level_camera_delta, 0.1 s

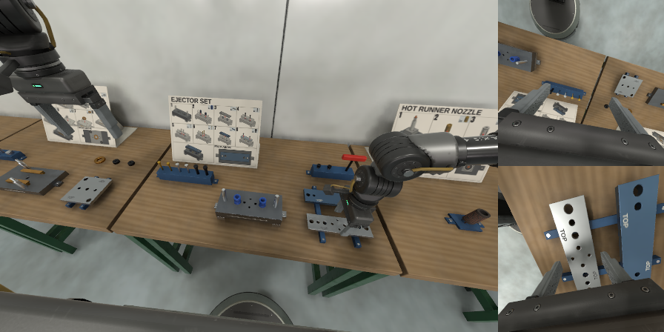R 307 520 252, 0 100 0, 14 0 99, 72. L -361 215 321, 0 100 0, -100 0 9, 110. Base. Camera 577, 0 72 70, 100 0 0

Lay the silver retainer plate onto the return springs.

R500515499 L500500500
